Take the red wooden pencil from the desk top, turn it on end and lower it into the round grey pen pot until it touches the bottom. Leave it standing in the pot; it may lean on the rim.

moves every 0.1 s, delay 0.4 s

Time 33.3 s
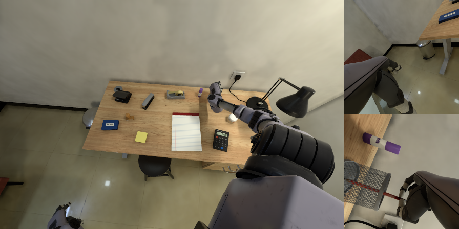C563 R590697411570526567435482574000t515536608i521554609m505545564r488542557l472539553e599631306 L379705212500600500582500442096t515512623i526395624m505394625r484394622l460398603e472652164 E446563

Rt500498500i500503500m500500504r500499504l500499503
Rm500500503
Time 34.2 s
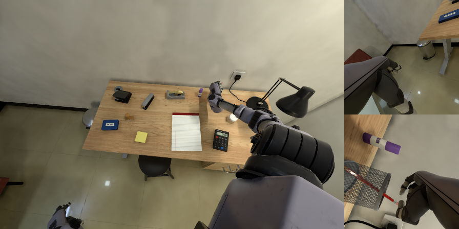C563 R590697411570526567435482574005t515533608i522561609m505544574r489540566l473538559e599631306 L379705212500600500582500442096t515512623i526395624m505394625r484394622l460398603e472652164 E446563

hold
hold
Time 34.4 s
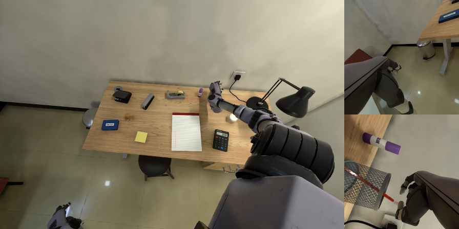C563 R590697411570526567435482574009t515530608i522563609m505544574r489540566l473538559e599631306 L379705212500600500582500442096t515512623i526395624m505394625r484394622l460398603e472652164 E446563

Rt500498500i500502500
Rt500497500i500503500
Ri500503500
hold
R499499499t500497500i500502500
R498499498t500496500i500503500
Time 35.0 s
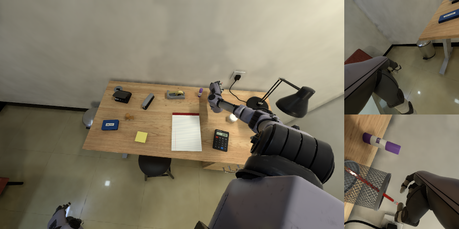C563 R590697411570526567435482574014t515526608i523567609m505544574r489540566l473538559e599631306 L379705212500600500582500442096t515512623i526395624m505394625r484394622l460398603e472652164 E446563

R496498496
R493496493t501496500i501505500
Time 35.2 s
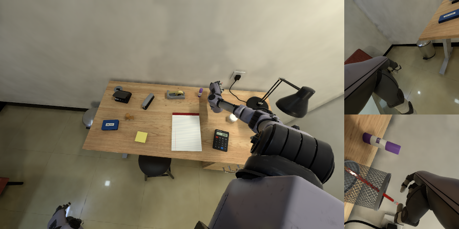C563 R590697411570526567435482574017t515524608i523569610m505544574r489540566l473538559e599631306 L379705212500600500582500442096t515512623i526395624m505394625r484394622l460398603e472652164 E446563

R490494490t500498500i500502500
R487493487t500495500i500505500
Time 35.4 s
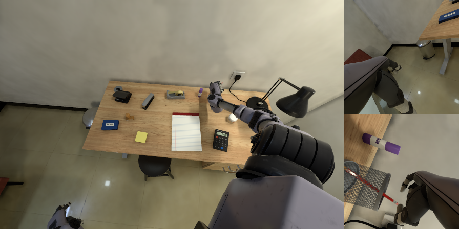C563 R589697411570526567435482574019t515523608i523570610m505544574r489540566l473538559e599631306 L379705212500600500582500442096t515512623i526395624m505394625r484394622l460398603e472652164 E446563

R485492484t500498500i500502500
R483491481t500495503i500505503
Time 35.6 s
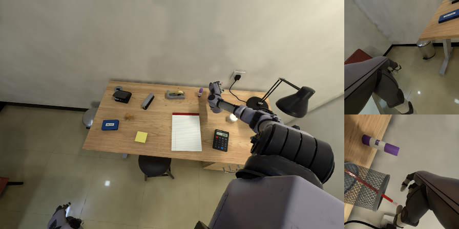C563 R588697410570526567435482574023t515520608i523572610m505544574r489540566l473538559e600630306 L379705212500600500582500442096t515512623i526395624m505394625r484394622l460398603e472652164 E446563

R482490479t500499501i500501500
R480490477t500496504i500504504
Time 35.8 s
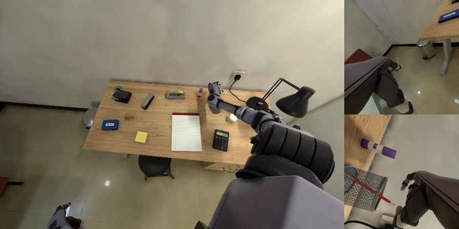C563 R587695408569526567435482574025t515519608i523574610m505544574r489540566l473538559e601630306 L379705212500600500582500442096t515512623i526395624m505394625r484394622l460398603e472652164 E446563

R478490478
R478490478t500494508i500504507
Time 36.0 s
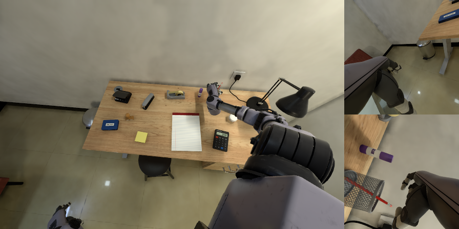C563 R584694405569526567435482574029t515517608i524576610m505544574r489540566l473538559e603629304 L379705212500600500582500442096t515512623i526395624m505394625r484394622l460398603e472652164 E446563

R478490479t500498503i500501502
R479490479t500496505i500504505
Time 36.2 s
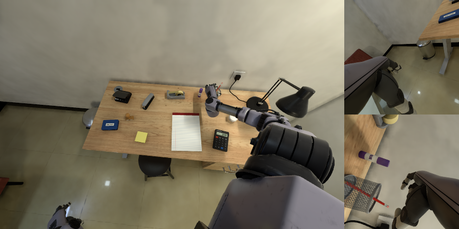C563 R579691399569526567435482574031t515515610i524578611m505544574r489540566l473538559e605628303 L379705212500600500582500442096t515512623i526395624m505394625r484394622l460398603e472652164 E446563

R478490479t500498502i500502502
R479491480t500495507i500505507
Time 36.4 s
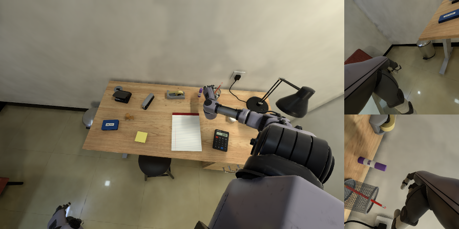C563 R574689394569526567435482574036t515512613i524581614m505544574r489540566l473538559e607629301 L379705212500600500582500442096t515512623i526395624m505394625r484394622l460398603e472652164 E446563

R481491481t500499502i500501502
R483491482t500496505i500504505
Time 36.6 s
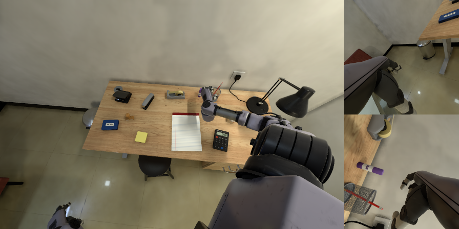C563 R570687390569526567435482574038t515510616i524582617m505544574r489540566l473538559e607629300 L379705212500600500582500442096t515512623i526395624m505394625r484394622l460398603e472652164 E446563

R485491484t500498502i500501502
R487493487t500495502i500504502
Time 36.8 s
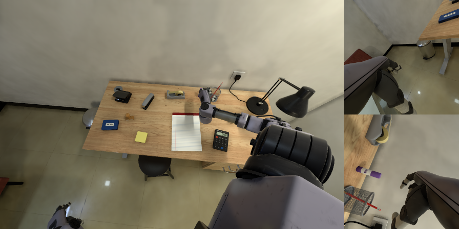C563 R565685385569526567435482574042t515508619i524585620m505544574r489540566l473538559e607631298 L379705212500600500582500442096t515512623i526395624m505394625r484394622l460398603e472652164 E446563

R491494490t500499500i500501500
R493496493t500496500i500504500
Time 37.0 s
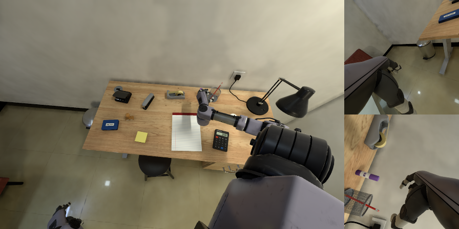C563 R561683381570526567435482574044t515506622i524587623m505544574r489540566l473538559e607632295 L379705212500600500582500442096t515512623i526395624m505394625r484394622l460398603e472652164 E446563

R496498496t501493500i501507500
Rt501491500i501509500
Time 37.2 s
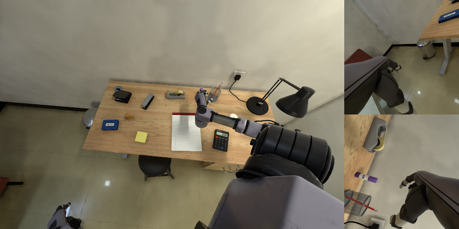C563 R558681378570526567435482574048t515504624i524589625m505544574r489540566l473538559e606634293 L379705212500600500582500442096t515512623i526395624m505394625r484394622l460398603e472652164 E446563

Rt500493500
hold
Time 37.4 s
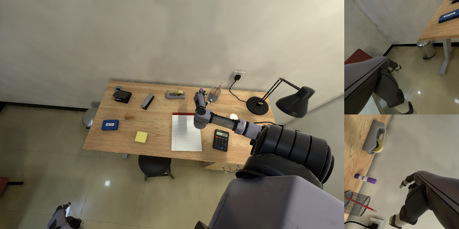C563 R556680376570526567435482574050t515502624i525591625m505544574r489540566l473538559e606635292 L379705212500600500582500442096t515512623i526395624m505394625r484394622l460398603e472652164 E446563

hold
hold
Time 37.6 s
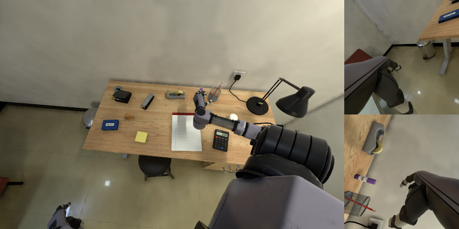C563 R556680375570526567435482574055t515499624i525594625m505544574r489540566l473538559e605635291 L379705212500600500582500442096t515512623i526395624m505394625r484394622l460398603e472652164 E446563

hold
hold
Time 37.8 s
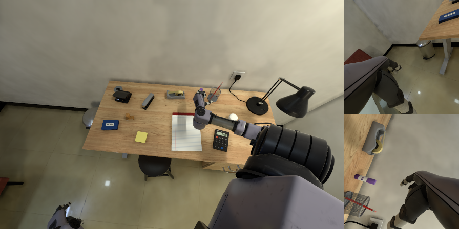C563 R555680375570526567435482574065t515492624i525600625m505544574r489540566l473538559e605635291 L379705212500600500582500442096t515512623i526395624m505394625r484394622l460398603e472652164 E446563

hold
hold
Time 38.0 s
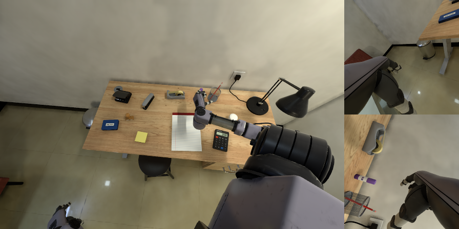C563 R555680375570526567435482574065t515492624i525601625m505544574r489540566l473538559e605635291 L379705212500600500582500442096t515512623i526395624m505394625r484394622l460398603e472652164 E446563

hold
hold
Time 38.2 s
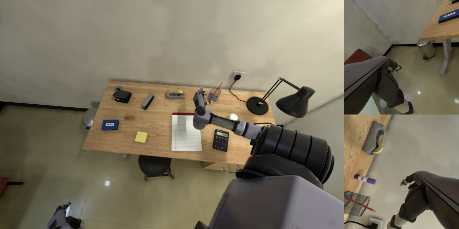C563 R555680375570526567435482574065t515492624i525601625m505544574r489540566l473538559e605635291 L379705212500600500582500442096t515512623i526395624m505394625r484394622l460398603e472652164 E446563

hold
hold
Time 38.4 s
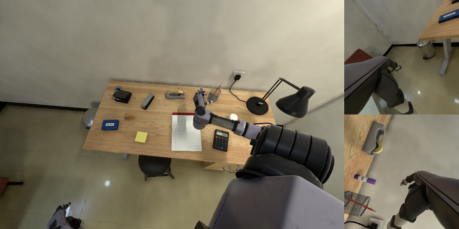C563 R555680375570526567435482574065t515492624i525601625m505544574r489540566l473538559e605635291 L379705212500600500582500442096t515512623i526395624m505394625r484394622l460398603e472652164 E446563

hold
hold
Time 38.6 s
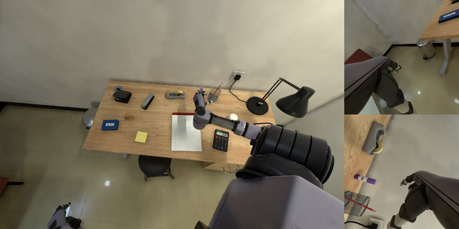C563 R555680375570526567435482574065t515492624i525601625m505544574r489540566l473538559e605635291 L379705212500600500582500442096t515512623i526395624m505394625r484394622l460398603e472652164 E446563

done
